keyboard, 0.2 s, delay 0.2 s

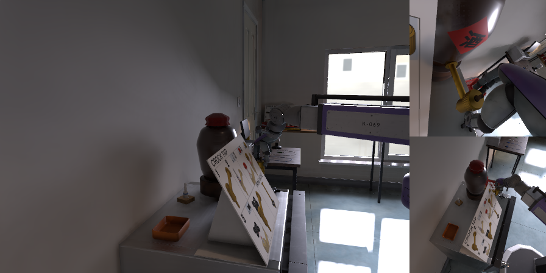R 223 307 1173, 0 100 -2, -34 2 94, 44, tips 15 18 122, 24 77 123, 7 77 123, -9 32 79, -18 32 70. Base. Camera 1324, 0 16 99, 100 2 0

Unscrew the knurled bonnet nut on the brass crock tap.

> e1 x27 thumb 0 8 0 index 0 -7 0 middle 0 -8 0
